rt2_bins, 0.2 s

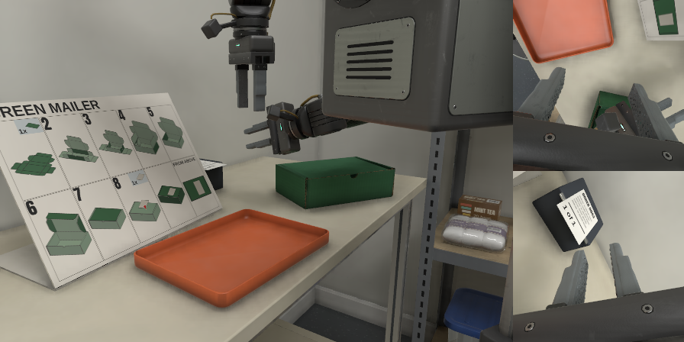R 597 67 155, 82 48 -31, 36 -1 93, 26. L 432 140 252, 1 0 -100, 100 -1 1, 70. Base. Camera -294 458 308, 89 -40 -23, -42 -91 -1

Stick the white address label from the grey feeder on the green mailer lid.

0 139 152 127 108 105 117 195 128 128 128 128 128 128 92 128 128 128
